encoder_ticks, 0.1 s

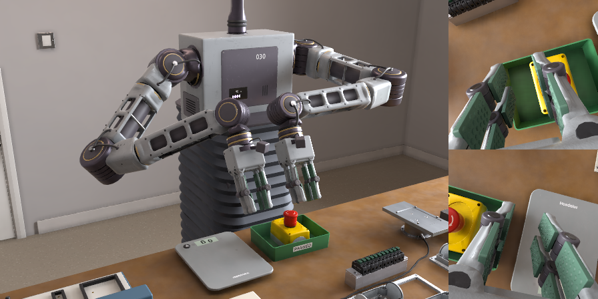R joints 23 47 -27 129 -143 95 48, 537 -235 139, 50 1 -87, -3 -100 -3, 32. L joints 82 15 -92 105 50 -86 -91, 541 -91 135, 52 -4 -85, -5 -100 2, 32. Torso joints 305. Camera 1443 -804 640, -84 44 -32, 47 88 -1
2315,2586,1742,3521,424,3128,2589,32,2980,2223,1006,3244,2616,1066,1012,32,305

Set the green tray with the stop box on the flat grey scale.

2331,2560,1713,3511,406,3143,2604,32,2980,2283,1003,3286,2619,1081,1001,32,305
